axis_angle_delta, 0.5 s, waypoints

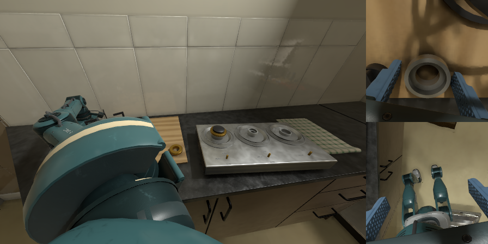R 403 -107 479, 0 0 -100, 0 -100 0, 110. L -105 797 33, 0 0 -100, -58 -82 0, 70. Base. Head 60 34. Camera 73 77 494, 41 72 -56, 87 -50 0

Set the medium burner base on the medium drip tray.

left position: 0.0 0.0 0.0; rotation: 0.57 0.71 0.40 0.1; gripper: 6.0
base: 0.0 0.0 0.0
